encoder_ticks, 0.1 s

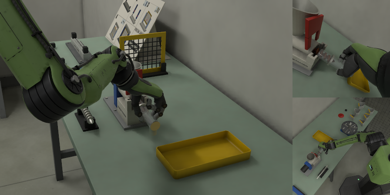R joints -14 37 102 -65 66, 406 -433 81, 5 -4 -100, 66 -75 6, 24, tips 14 26 124, 24 64 125, 6 65 125, -10 43 56. Torso joints 887. Camera -498 -746 615, 84 30 -45, 34 -94 1
1891,2474,3214,1307,2793,24,14,26,124,24,64,125,6,65,125,-10,43,56,887

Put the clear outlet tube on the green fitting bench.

1867,2494,3219,1327,2817,9,16,45,119,23,56,122,5,56,121,-10,42,56,887
